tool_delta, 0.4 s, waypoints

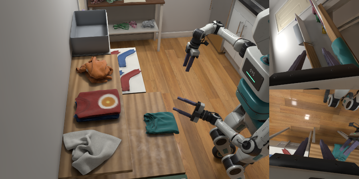R 363 1027 1409, -17 98 -3, 13 0 -99, 51. L 278 1136 1157, -91 -19 36, -31 91 -29, 71. Base. Camera 2006, 0 66 75, 100 0 0

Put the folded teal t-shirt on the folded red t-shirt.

R500500500 L492561442477462471500
